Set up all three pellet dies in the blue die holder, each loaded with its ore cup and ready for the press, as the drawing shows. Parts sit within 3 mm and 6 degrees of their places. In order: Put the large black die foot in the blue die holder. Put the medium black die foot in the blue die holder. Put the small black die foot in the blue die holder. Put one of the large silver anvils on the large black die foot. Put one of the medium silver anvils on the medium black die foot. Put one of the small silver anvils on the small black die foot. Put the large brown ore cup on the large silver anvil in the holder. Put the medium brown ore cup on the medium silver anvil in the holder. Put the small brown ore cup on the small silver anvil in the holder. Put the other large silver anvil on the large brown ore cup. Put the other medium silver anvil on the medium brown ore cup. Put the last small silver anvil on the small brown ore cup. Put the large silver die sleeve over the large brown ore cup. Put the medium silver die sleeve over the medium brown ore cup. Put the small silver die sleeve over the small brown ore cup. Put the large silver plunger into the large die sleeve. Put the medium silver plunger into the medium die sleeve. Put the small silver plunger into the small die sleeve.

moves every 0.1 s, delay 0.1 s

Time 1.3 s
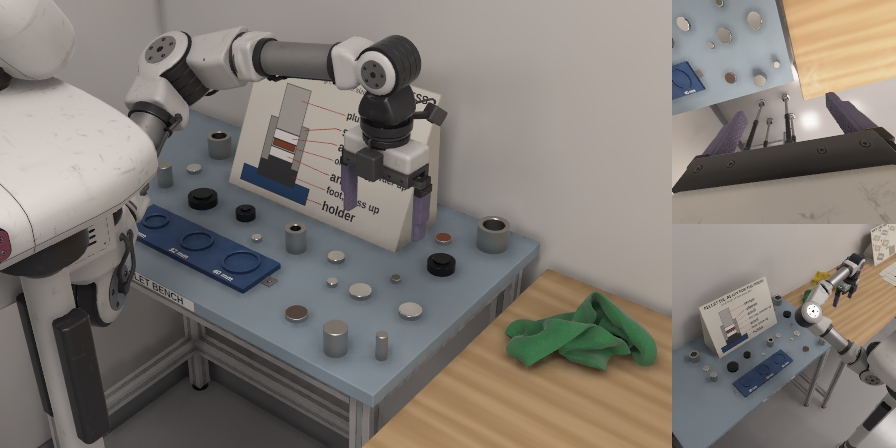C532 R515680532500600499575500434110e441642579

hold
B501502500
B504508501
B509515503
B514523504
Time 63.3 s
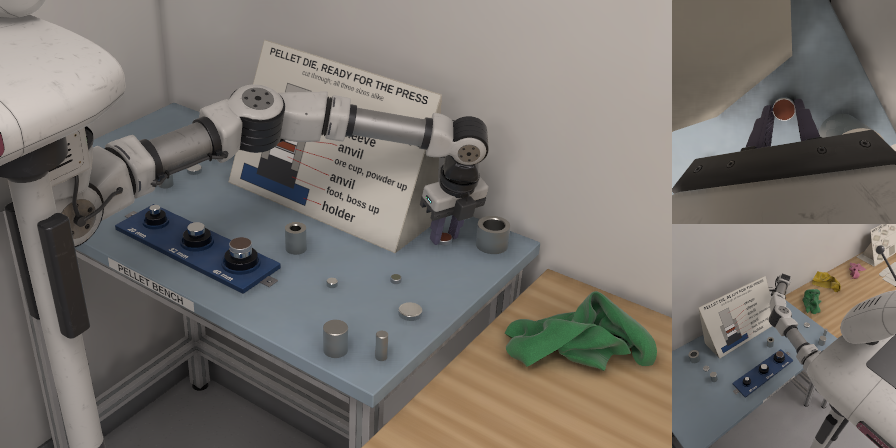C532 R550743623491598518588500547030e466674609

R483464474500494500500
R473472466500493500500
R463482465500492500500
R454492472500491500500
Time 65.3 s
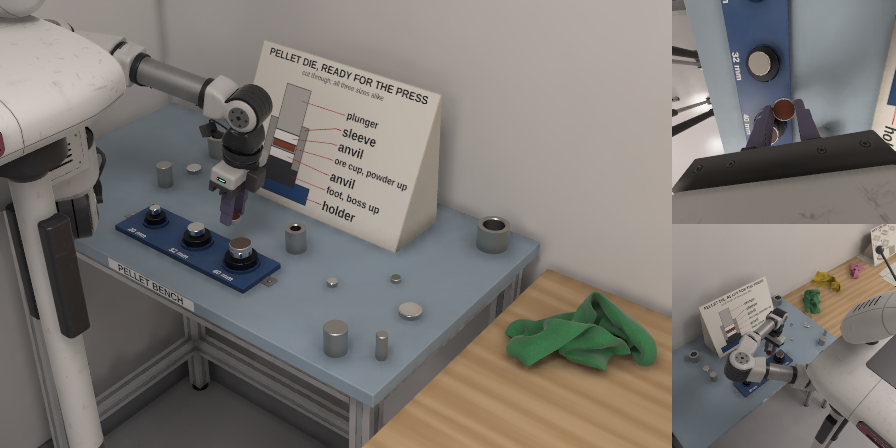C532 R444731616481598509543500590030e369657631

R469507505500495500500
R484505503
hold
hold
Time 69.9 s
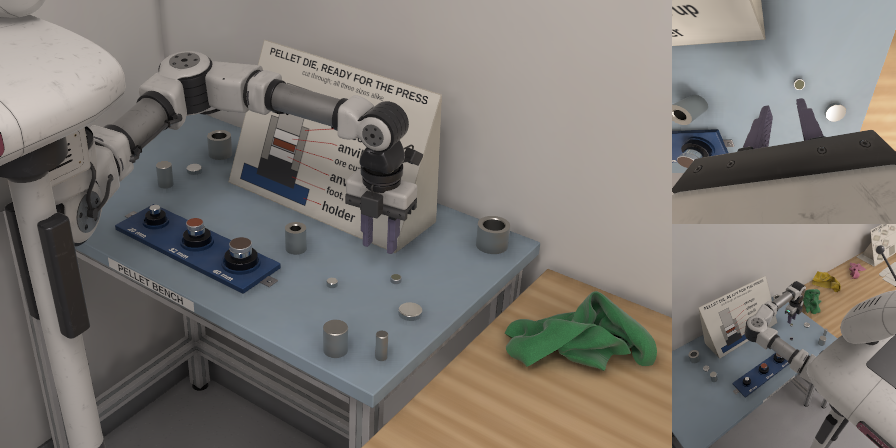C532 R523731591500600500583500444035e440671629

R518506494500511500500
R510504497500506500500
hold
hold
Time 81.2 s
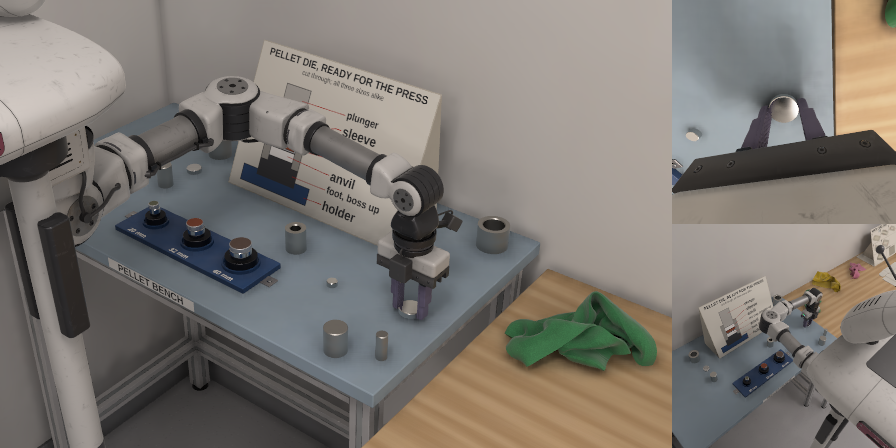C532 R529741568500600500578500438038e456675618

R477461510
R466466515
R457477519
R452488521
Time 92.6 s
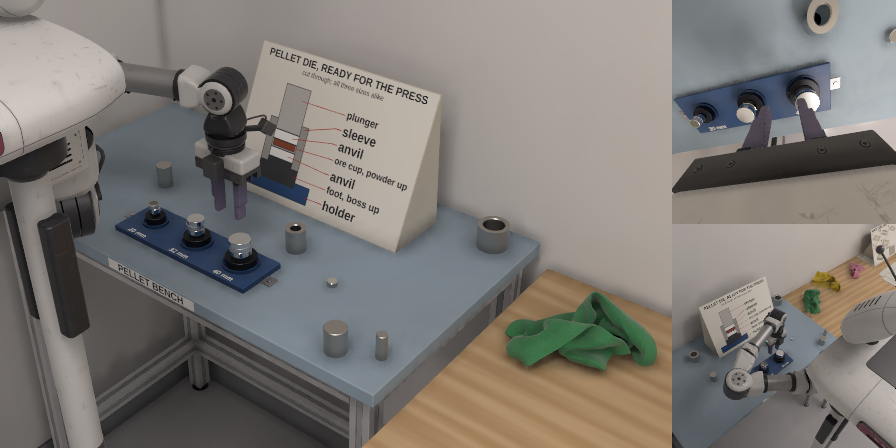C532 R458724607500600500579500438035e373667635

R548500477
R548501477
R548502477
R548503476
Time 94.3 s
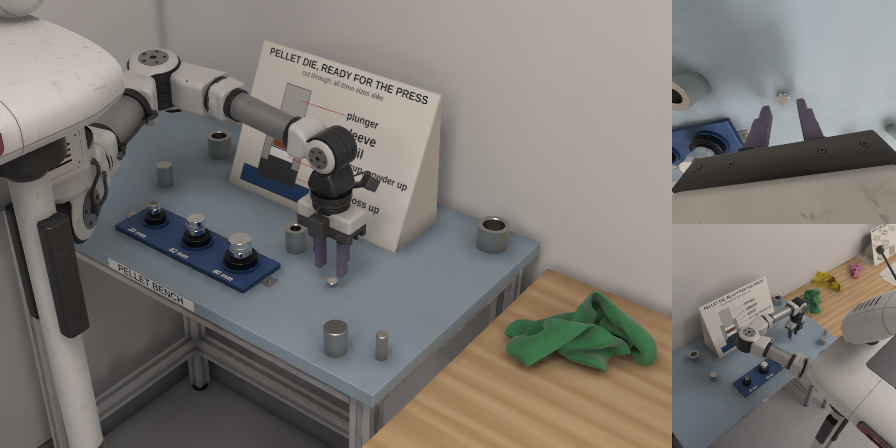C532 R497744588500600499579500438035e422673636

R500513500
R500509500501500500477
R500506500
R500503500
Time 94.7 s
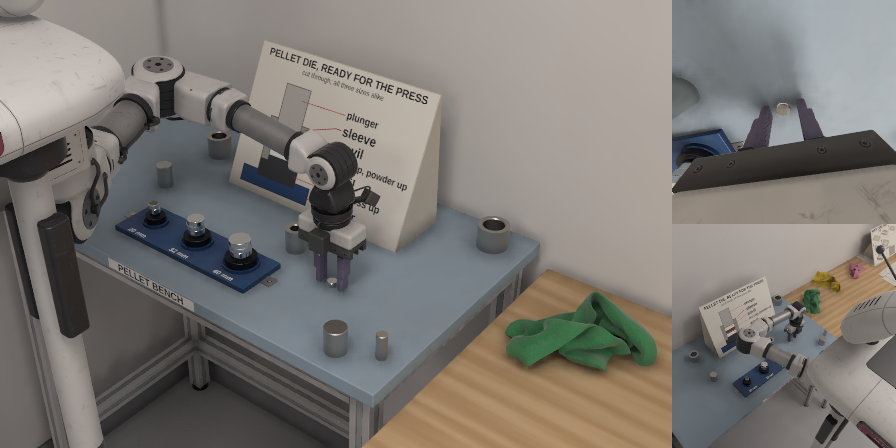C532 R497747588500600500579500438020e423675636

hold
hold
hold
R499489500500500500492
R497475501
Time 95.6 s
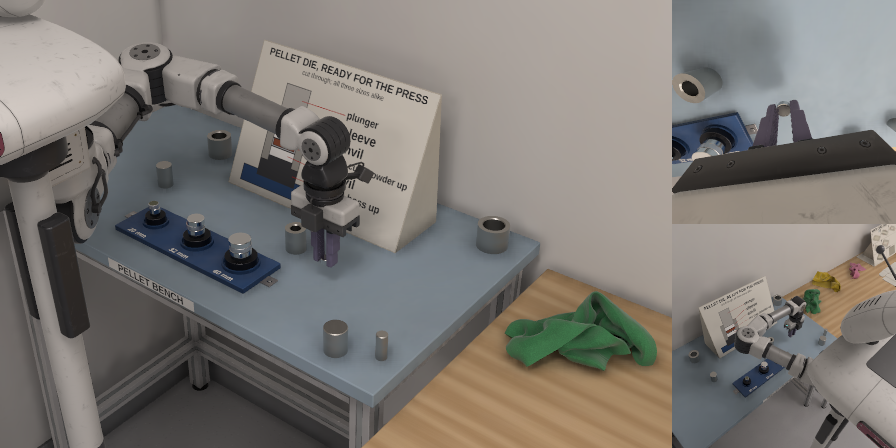C532 R489730592501600500579500438018e411666637

R452485527
R449493528
R449498528500500501500e438505495
R449499529e437508491
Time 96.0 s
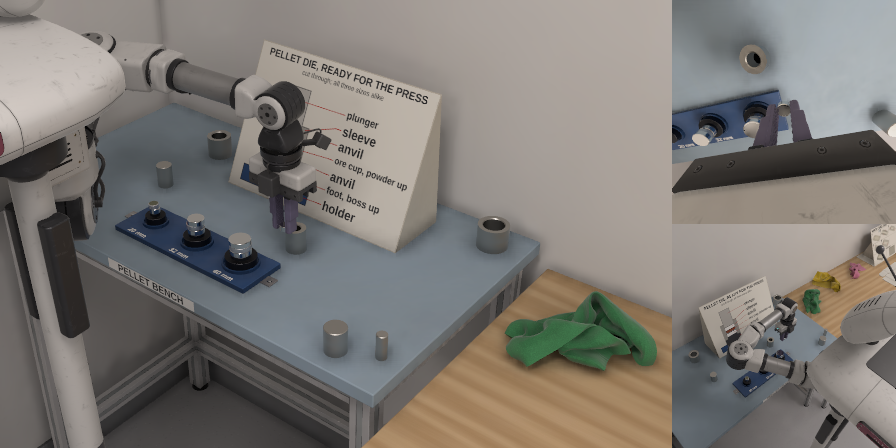C532 R469725604501600500579499438018e385666637

R448500529
R448500528
R449501528500500501500
R449500528
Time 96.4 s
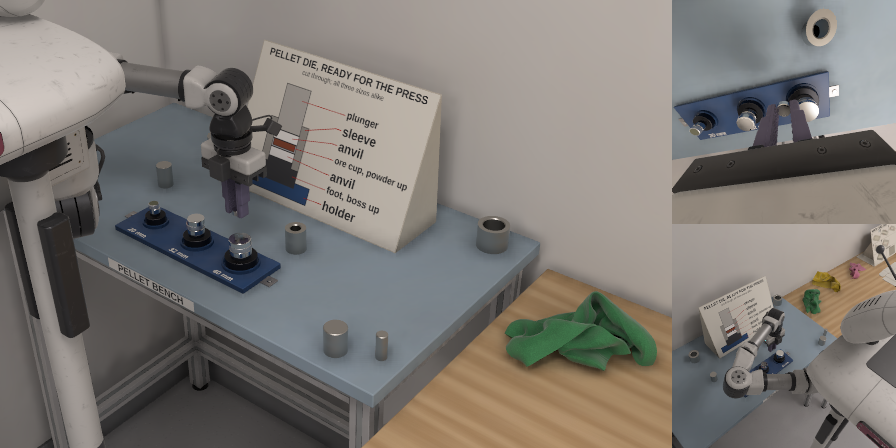C532 R448725616501600500579499438018e359669629

R449501528
R448502528
R448504528500500501500
R451506527
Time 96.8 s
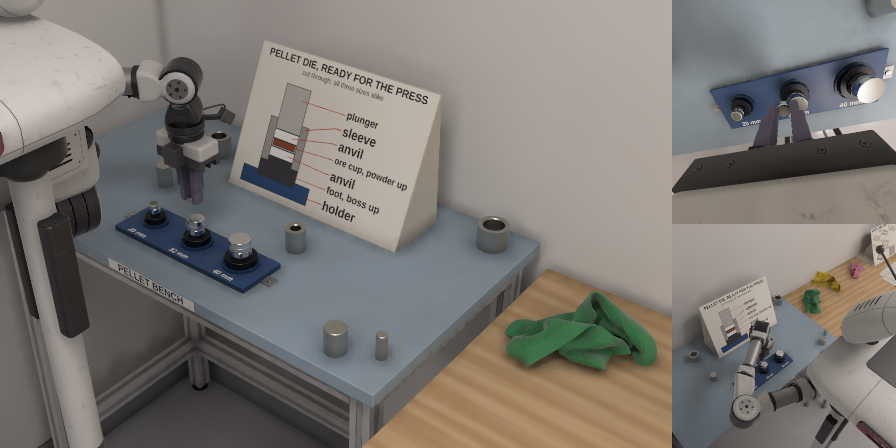C532 R429726626501600500578499438018e337673615

R462510521
R475513514
R488509506
R496504502
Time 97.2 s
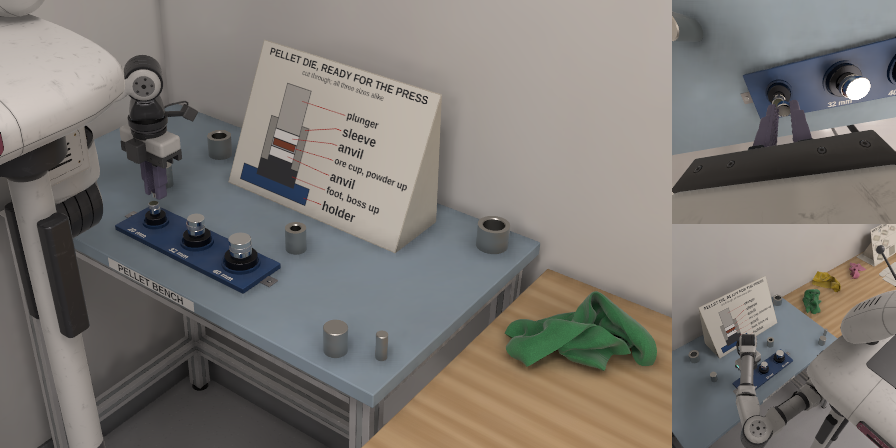C532 R415730634500600500578500438018e329677607

hold
hold
hold
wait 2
R500502500
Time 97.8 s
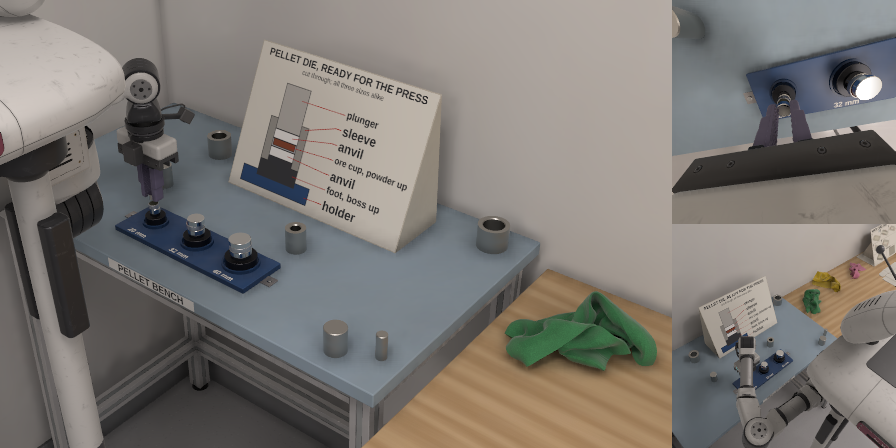C532 R415731634500600500578500438018e329677607

R500505500
R500506500
R500505500
R500505500
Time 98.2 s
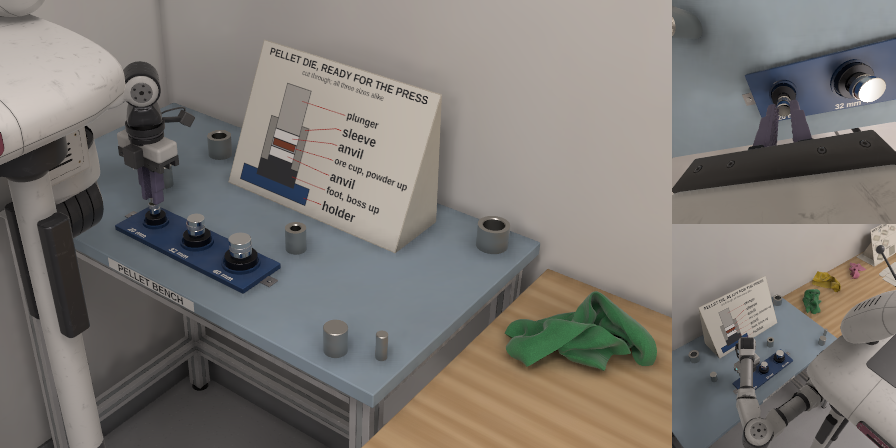C532 R415733634500600500578500438018e329678607

R500504500500500500515
hold
hold
hold
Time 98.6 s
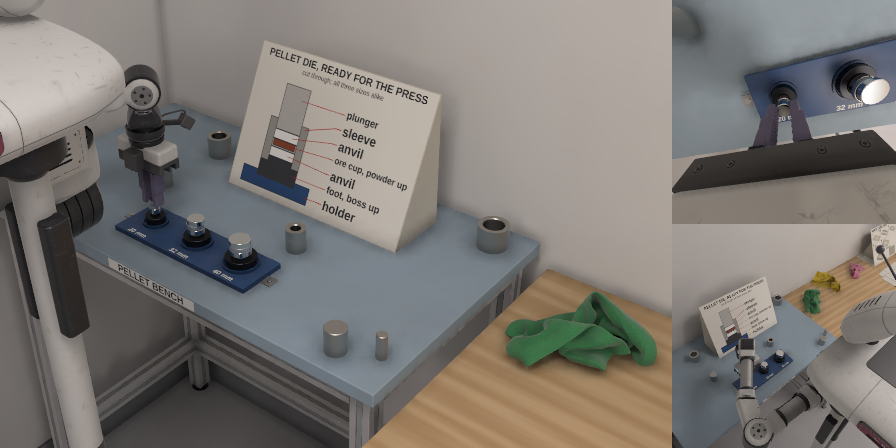C532 R415734634500600500578500438023e329678607

hold
hold
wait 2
R502489499
R506478498
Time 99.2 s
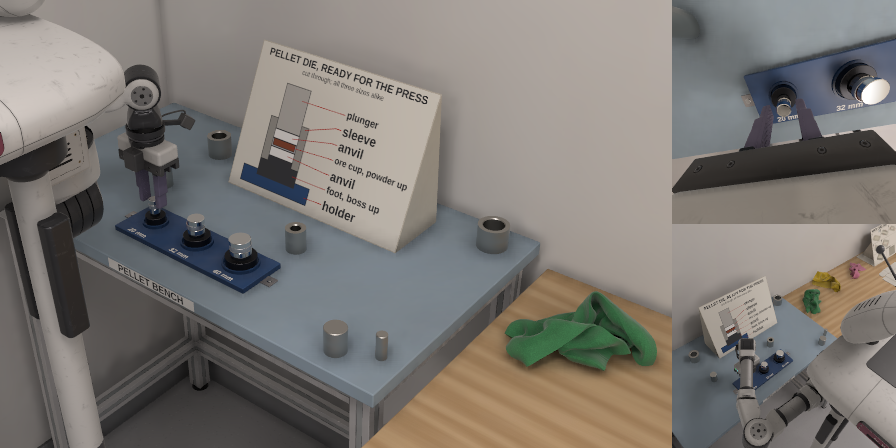C532 R415732634500600500579500438033e329677607

R521474494501501499500
R538478490502502498540
R550487486502503498540
R555495485503503498540
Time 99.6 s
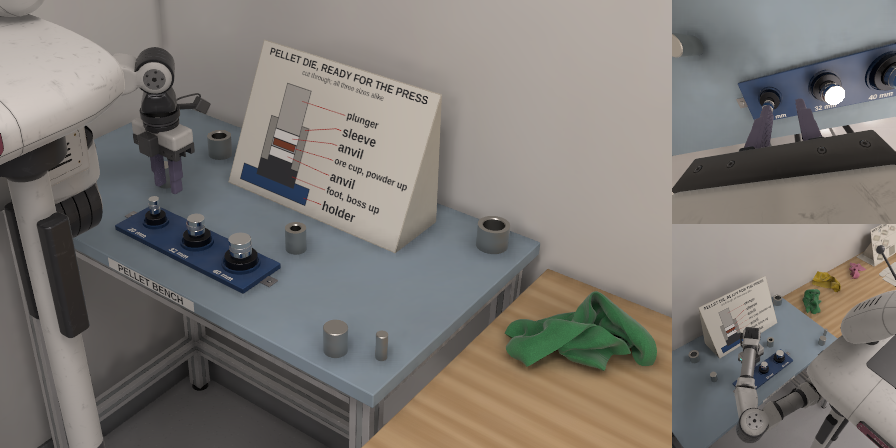C532 R429723630502600502577500436033e339672616

R556499484503503497540
R555500484503503497540
R555500484503503497533
R555500484503503497500
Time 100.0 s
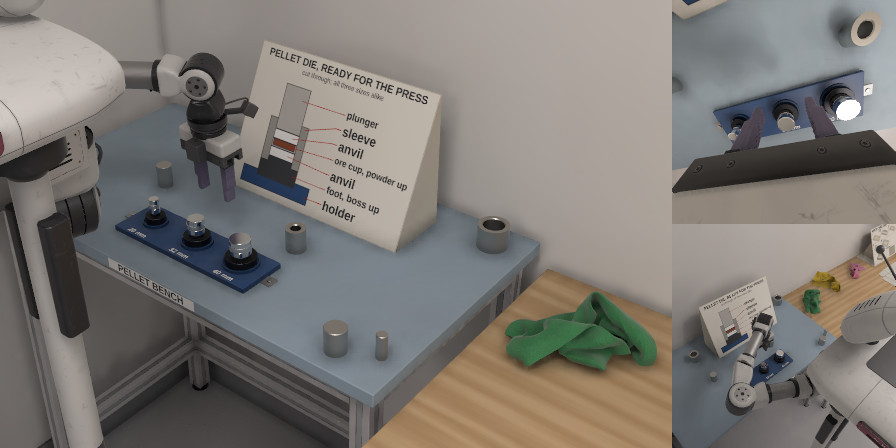C532 R454723622506600507574500433073e359668629

R555500484503503497500
R555500484502504497500
R555500485502504497500
R555500485503503496500
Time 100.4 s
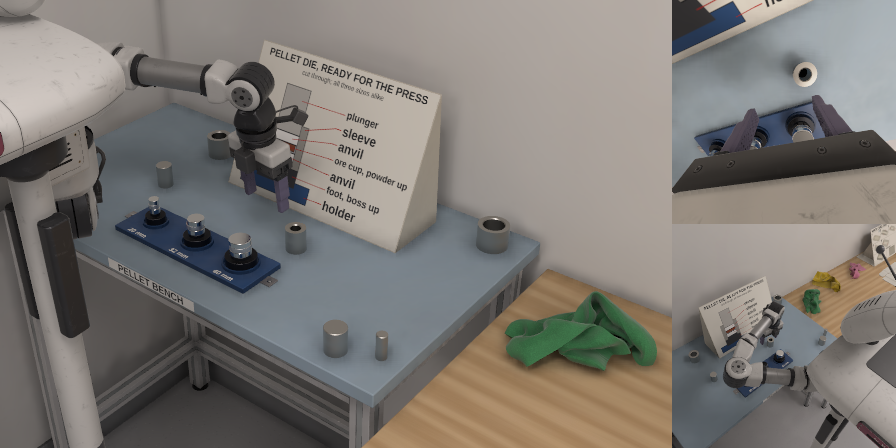C532 R474723617509599509571500429075e383666637

R555499485503503496500
R554499485503503497500e555501502
R554500485503503497500
R555500486503503497500
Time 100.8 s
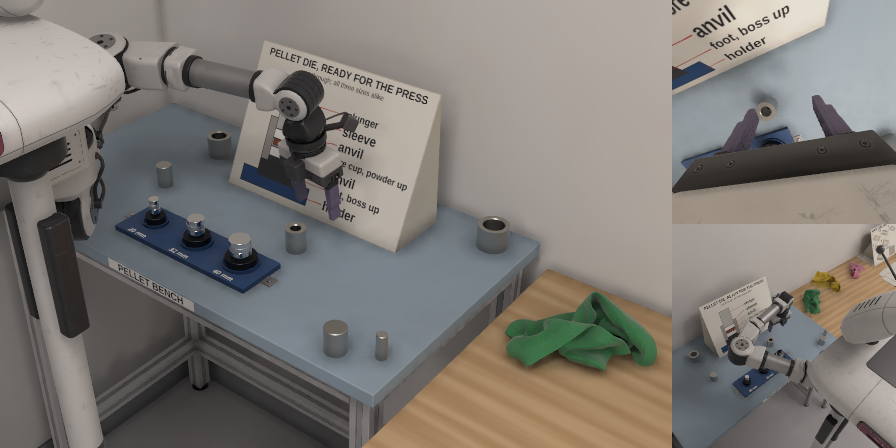C532 R500723609514598513567500426075e407666638

R555499487503503496500
R555499488503503496500
R555500490502503497500
R556500491502503497500
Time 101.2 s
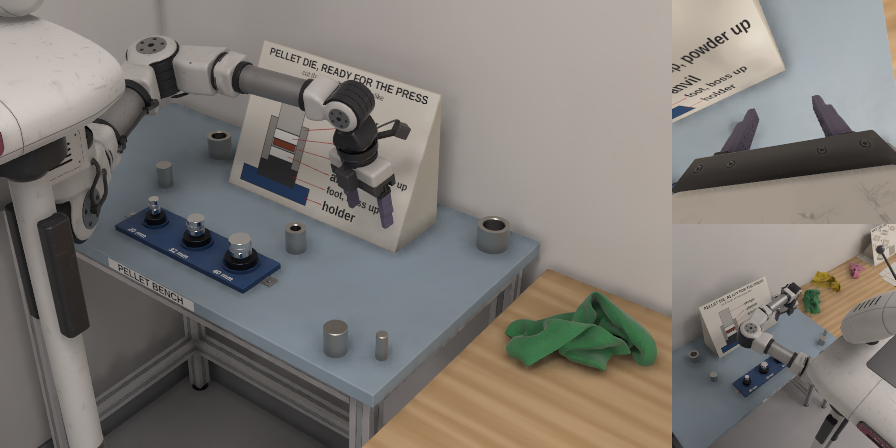C532 R520723605518597516565500424075e428666633

R556500494503503496500
R556500497503503496500
R556499503502504496500
R555500509503504497500
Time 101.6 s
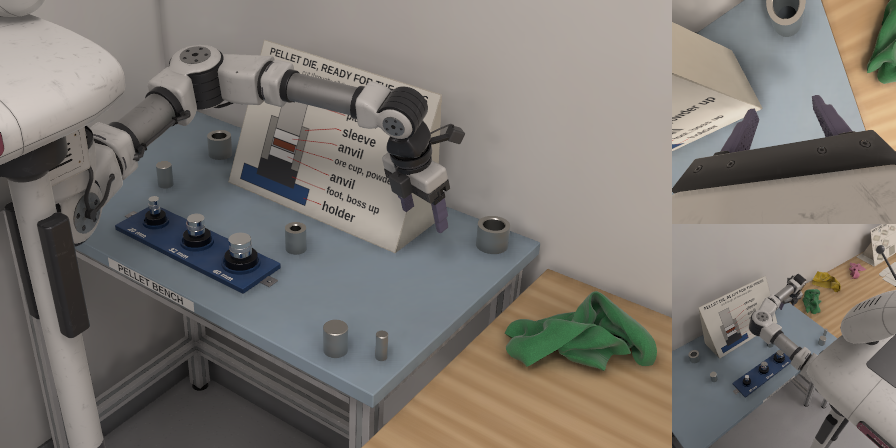C532 R544723603523596518561500421075e446667624

R553501518503503497500
R550502525503503496500
R546506532502503496500
R541511533502503497500
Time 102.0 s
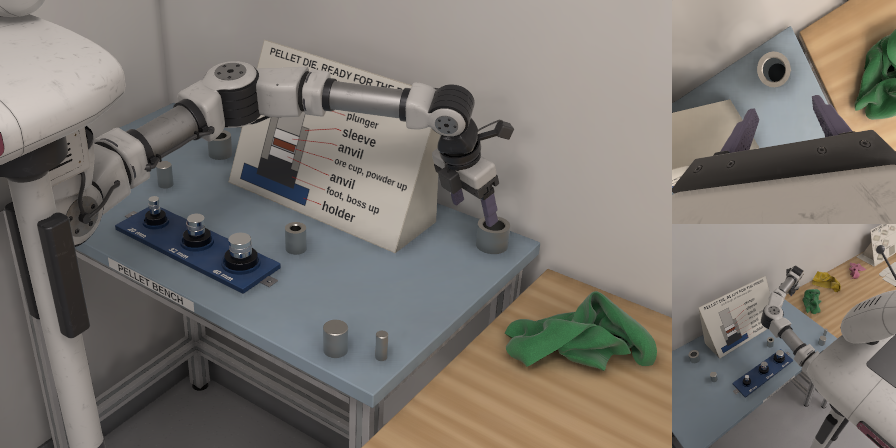C532 R566724612528594519557500418075e460671614

R529517526502502497500
R517519517
R507513510501501499500
hold
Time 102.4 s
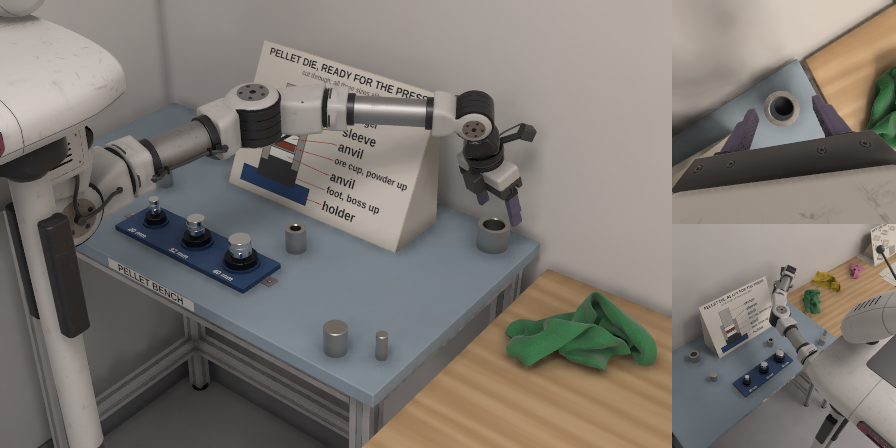C532 R575731619531593520556500417075e467676608

hold
hold
hold
hold
R498513502
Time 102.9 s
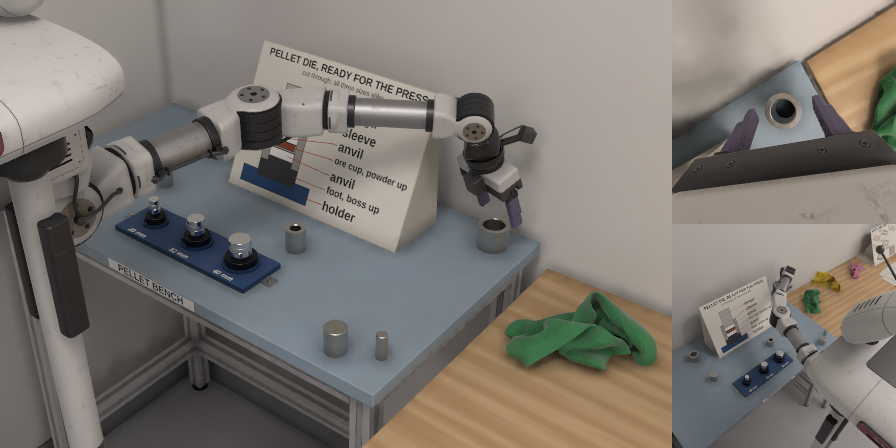C532 R575731620531593520555500417075e467676608

R496524503
R496525503
R498516501
R500509500
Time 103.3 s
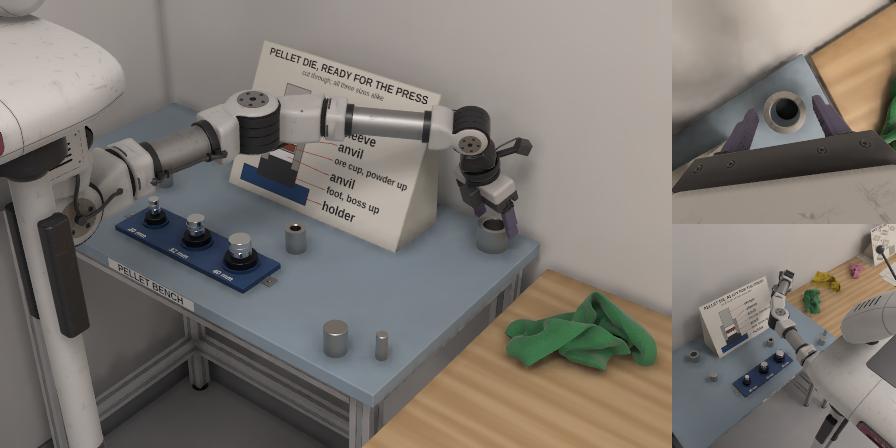C532 R573739621531593520555500417075e465680610

R500506500500500500477
R500504500
R500503500
hold
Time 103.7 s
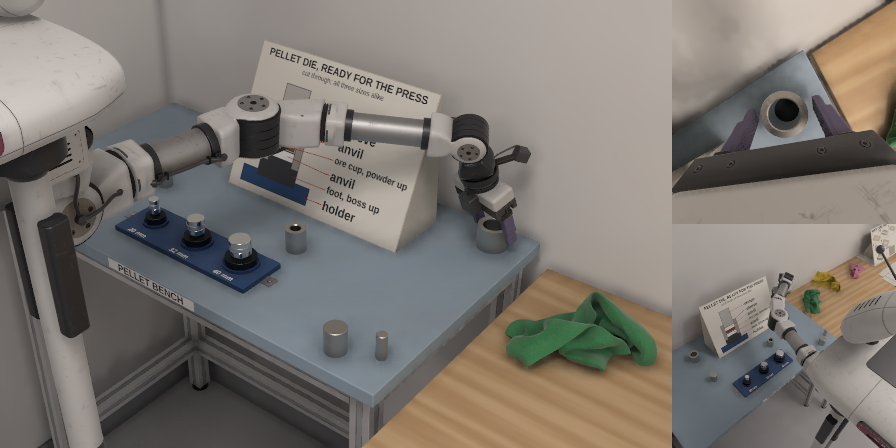C532 R574741621531593520555500417061e465681609

hold
hold
R499488500500500500490
R497475499500499500490
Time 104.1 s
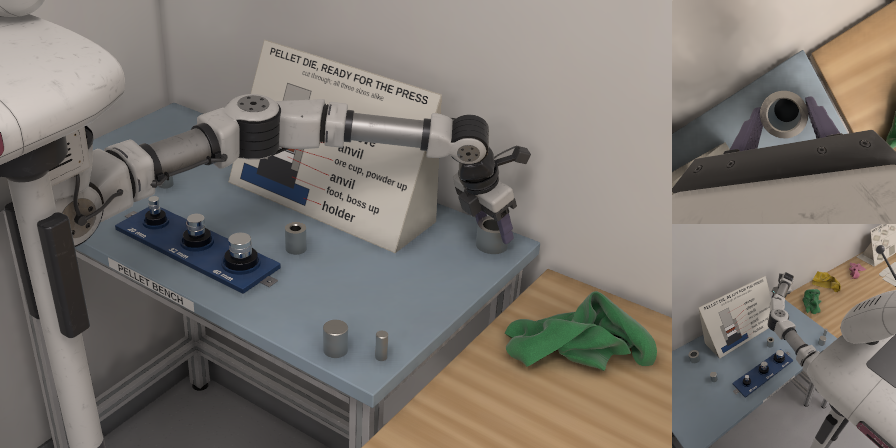C532 R574741620531593520555499417058e465681610

R489459495501494499490
R477452489501490499500e485474514
R465458484500485499500
R458472481500482500500
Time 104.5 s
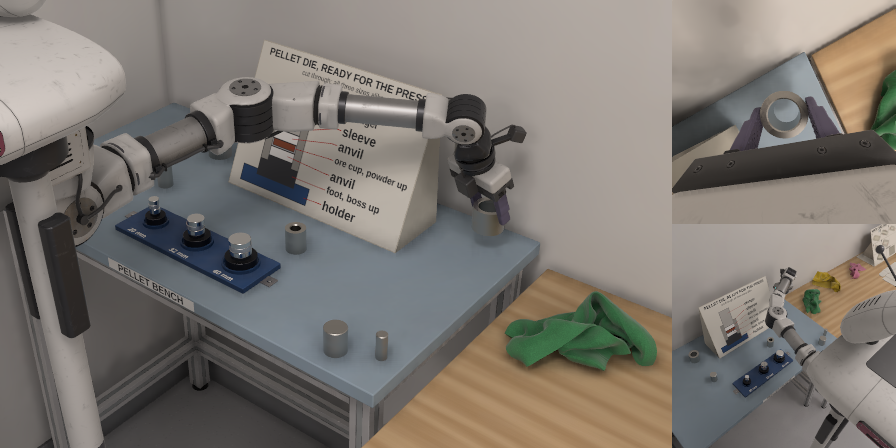C532 R567726618529593524563500423058e459671615

R454484480500480500500
R453491480500480500500
R452495481499479499500
R452498482499479500500
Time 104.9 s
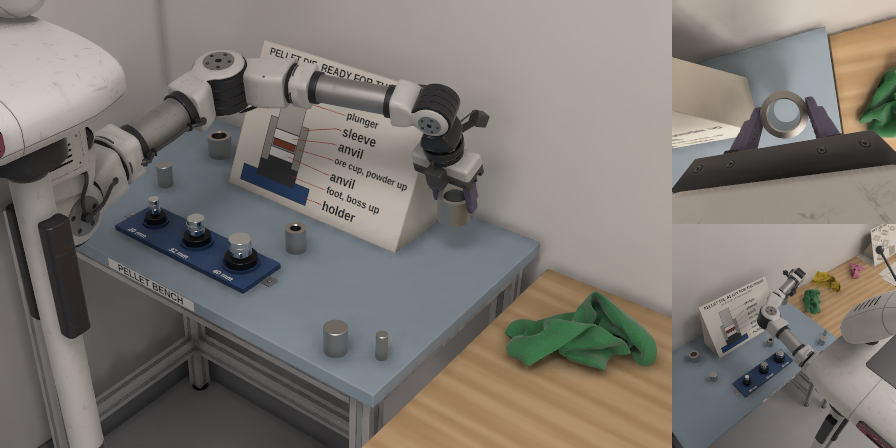C532 R545720609520593532585500447058e449664622

R451498484500480500500
R450499486500480500500
R448498488500479500500
R448499491500479500500
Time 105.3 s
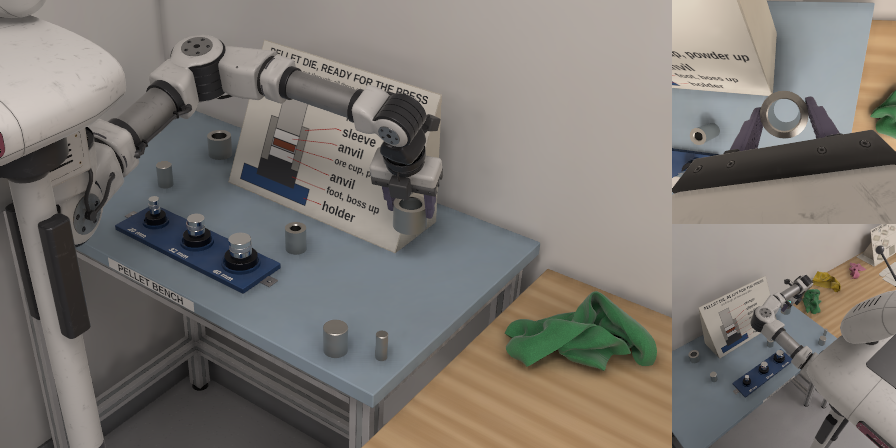C532 R524720603510593536597500474058e440660626

R448498493500480500500
R448498495499480500500e474498511
R447498497499479500500
R447499498500479500500
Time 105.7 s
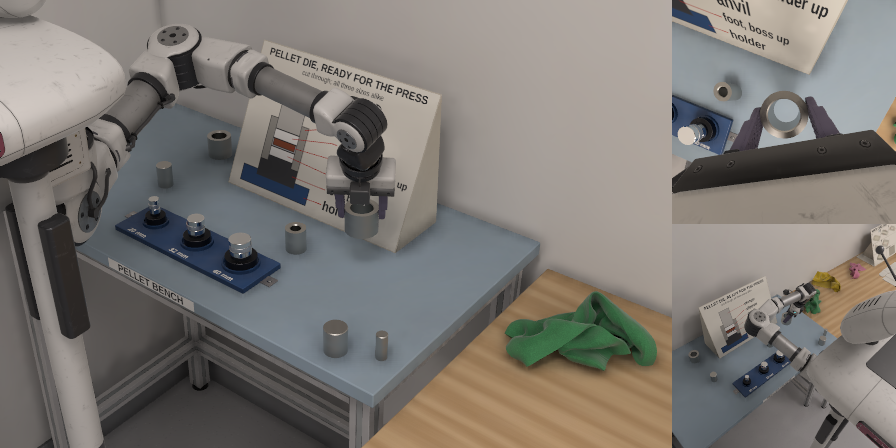C532 R502720601499593537600500503058e429659631

R447499499500479500500
R447499500500480500500
R447498500500480500500
R447498500500479500500
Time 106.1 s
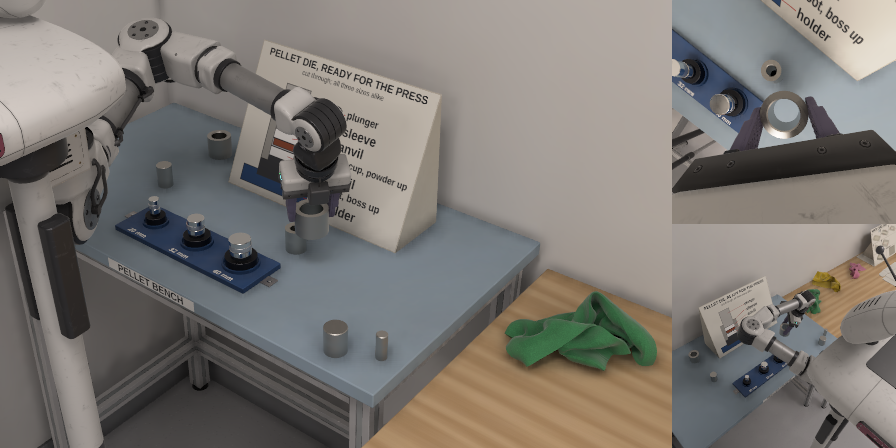C532 R483720601490593536596499528058e415656634

R447499500500479500500
R450499500500480500500
R460501500500484500500
R473503500499489501500
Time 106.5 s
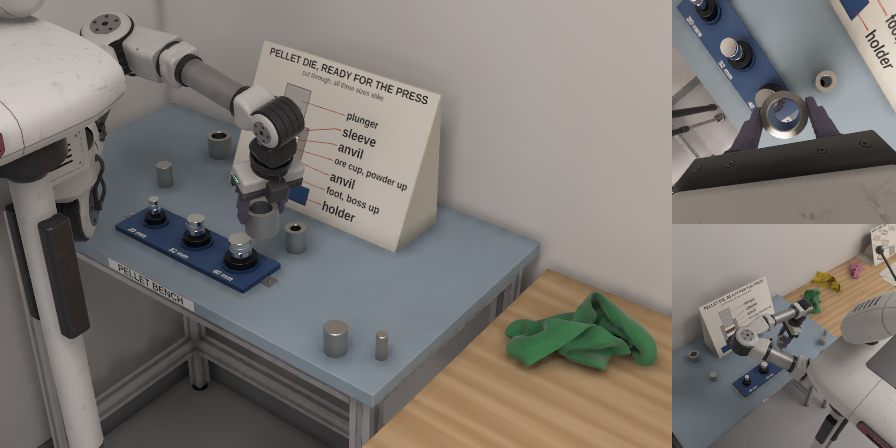C532 R460720601480593532583499556058e400655635

R486502500
R495500500500498500500
hold
hold
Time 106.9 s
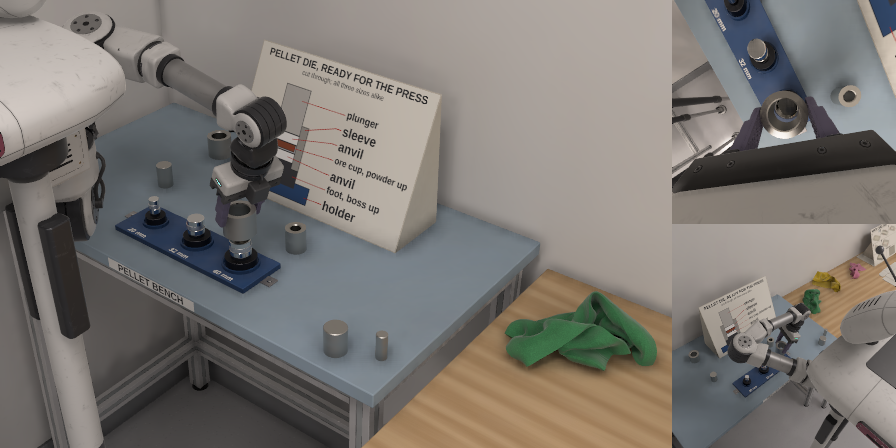C532 R456721601478593530580500560058e396655635

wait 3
R500502500
R499505500
R499506500
R499506500
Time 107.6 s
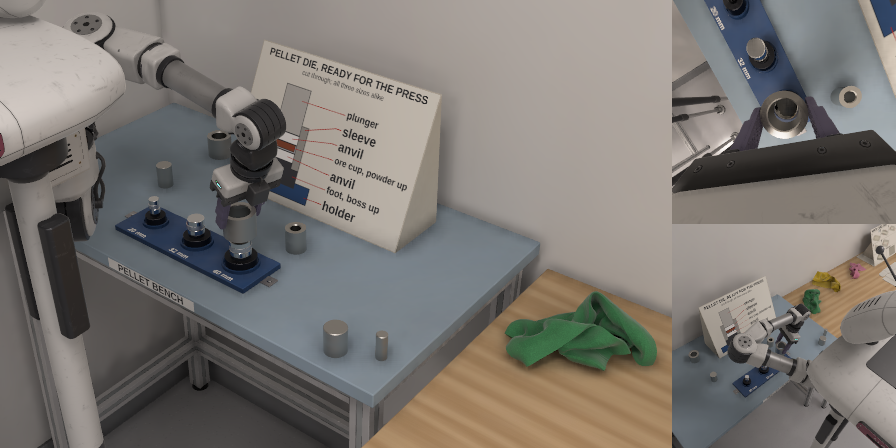C532 R456723602478593530580500560058e397656636

R500507500
R500508500
R500509499
R500510499
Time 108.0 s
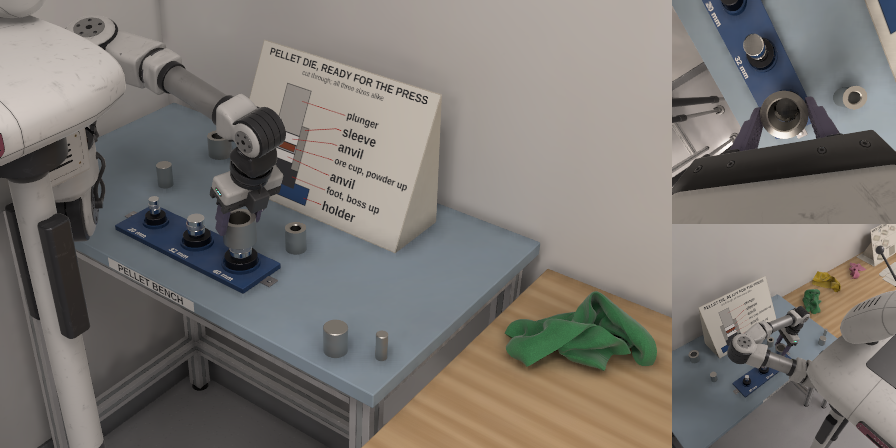C532 R456727602478593530580500560058e397658636

R500510500
R500511500
R500509500
R500507499
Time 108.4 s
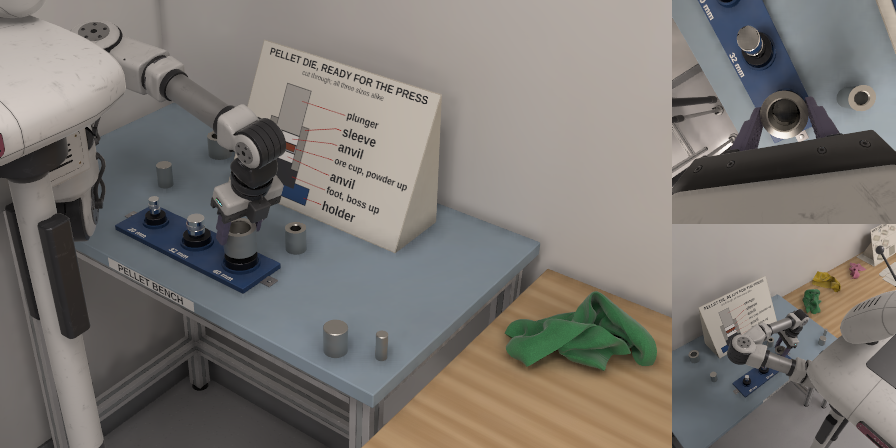C532 R456732602478593530580500560058e398660637

R500504499
R500503499
R500501499
hold
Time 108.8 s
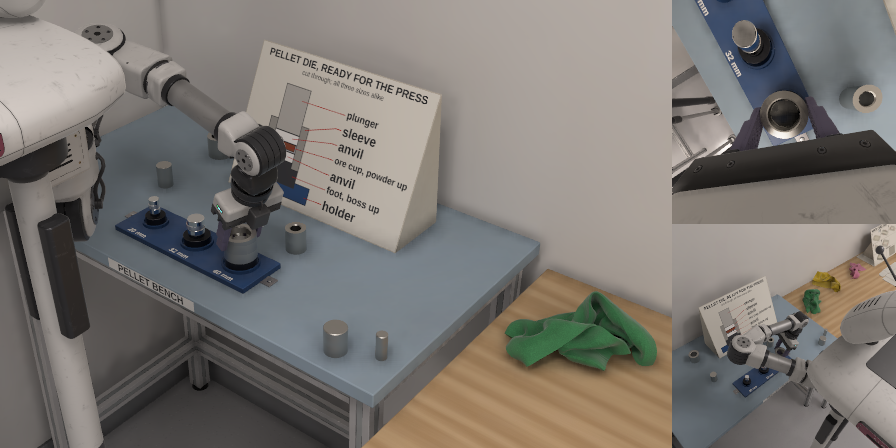C532 R456734602478593530580500560058e399661637

hold
R500502499500500500515
hold
hold
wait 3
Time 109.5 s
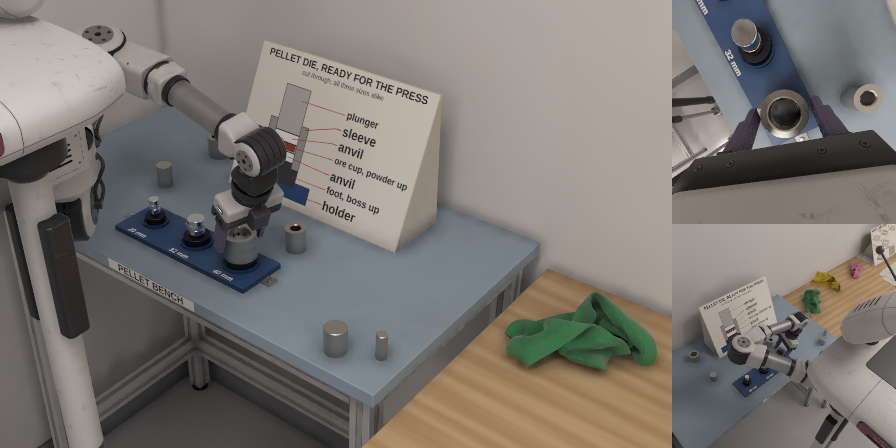C532 R456734601478593530580500560073e399661637

hold
hold
R500489501
R499477503499501500500
R495469514499503499500e474491497
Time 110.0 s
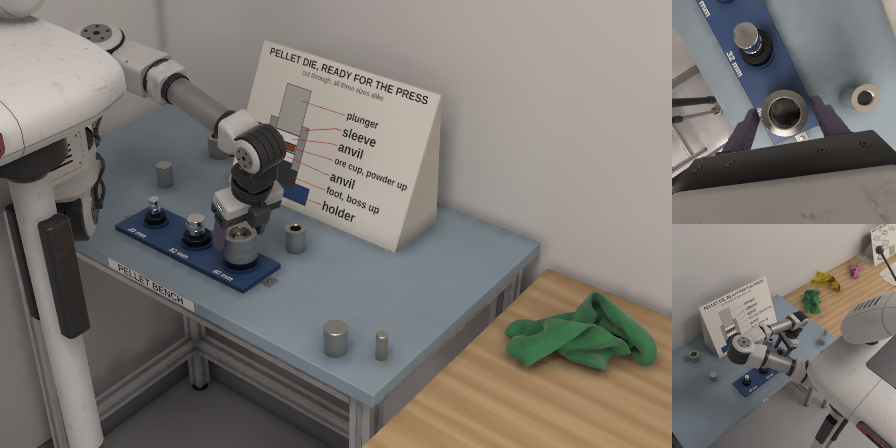C532 R456728602478593530581500559073e397659636

R490468528498505499494
R486478541496507498500e447491490
R483490549496509498500e444490486
R482498552496509498500e446501487
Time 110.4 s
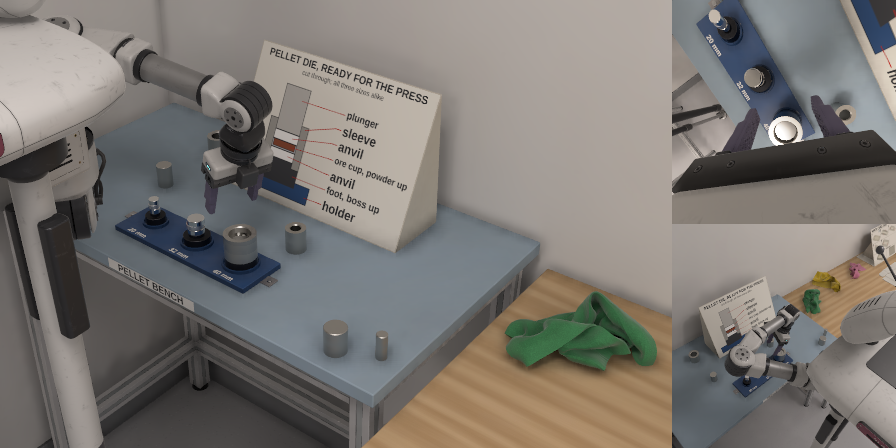C532 R450720620485595527587500550067e377656633

R482500552496509498500
R482501552495510498500
R482501552495510498500
R482501551495509498500
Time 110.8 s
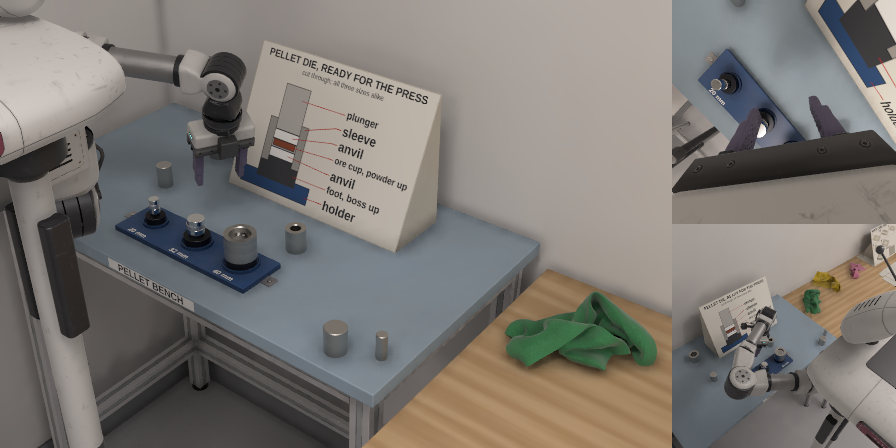C532 R444720639491597522592500539067e360661628

R483501551496509498500
R484501551496510499500
R484501551495510499500
R485500551495510499500
